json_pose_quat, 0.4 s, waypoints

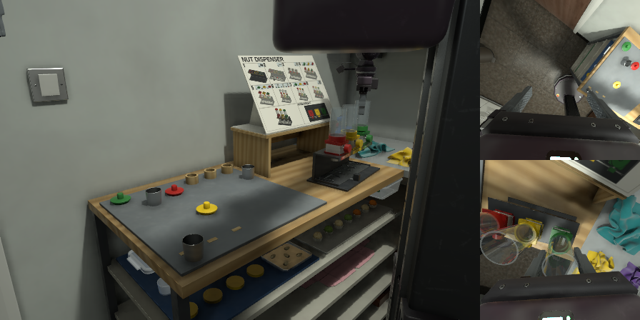R 17 -778 230, 1 1 -100, -2 -100 -1, 55. L 519 202 458, 0 0 -100, 0 -100 0, 110. Base. Camera 27 487 411, 33 -90 -30, -94 -34 -1
{"right": {"position": [0.017, -0.778, 0.230], "rotation": [0.003, -1.000, 0.010, -0.003], "gripper": 0.055}, "left": {"position": [0.519, 0.202, 0.458], "rotation": [0.000, -1.000, 0.000, 0.000], "gripper": 0.110}, "base": [0.000, 0.000, 0.000]}

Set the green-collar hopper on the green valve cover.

{"right": {"position": [0.017, -0.778, 0.228], "rotation": [0.002, -0.906, 0.422, 0.000], "gripper": 0.051}, "left": {"position": [0.519, 0.202, 0.457], "rotation": [0.000, -1.000, 0.000, 0.001]}, "base": [0.000, 0.000, -0.001]}
